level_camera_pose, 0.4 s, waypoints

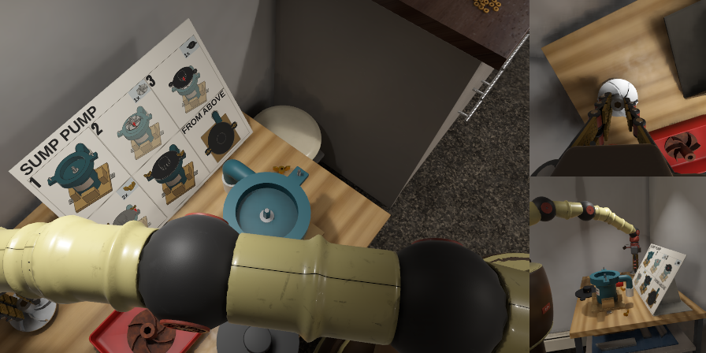R -450 882 170, 0 100 0, 86 0 51, 24. Camera 942, 0 90 44, 100 1 0
R387720292500600500586500551024

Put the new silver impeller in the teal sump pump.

R418701302501600500578500563010
